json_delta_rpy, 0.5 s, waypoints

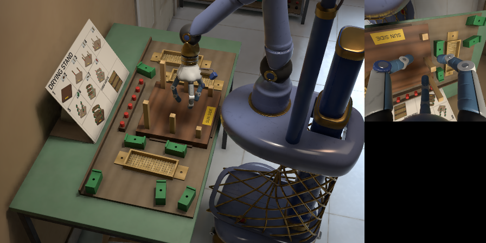R 331 148 187, -9 28 -95, 52 83 20, 56, tips 0 -36 147, 31 18 146, -31 18 147. Base. Camera -87 1312 1420, 24 -63 -74, -93 -36 0

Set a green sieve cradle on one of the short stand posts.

{"arm": {"position": {"x": 4.3, "y": 91.5, "z": -32.3}, "rotation": {"roll": -8.5, "pitch": -5.4, "yaw": 18.0}, "thumb": {"thumb_x": 0.0, "thumb_y": 0.2, "thumb_z": -0.1}, "index": {"index_x": 0.0, "index_y": 0.1, "index_z": -0.1}, "middle": {"middle_x": 0.1, "middle_y": -0.1, "middle_z": -0.4}}, "base": {"forward": 0.0, "left": -0.1, "turn_left": 0.0}}
